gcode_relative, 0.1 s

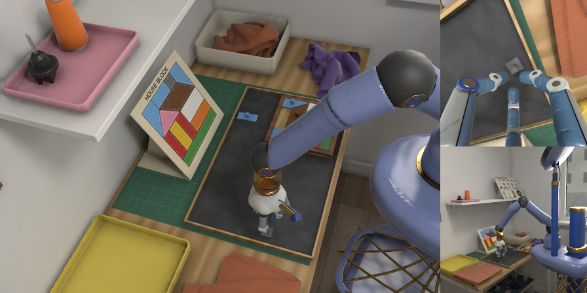R 408 300 75, 0 0 -100, 72 70 0, 21, tips 0 -18 147, 16 9 147, -16 9 147. Base. Camera 134 822 1092, 38 -51 -77, -85 -52 -8

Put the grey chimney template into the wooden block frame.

G91 G1 X0.0 Y0.1 Z-2.7 A0.0 B0.0 C0.0 S21.1
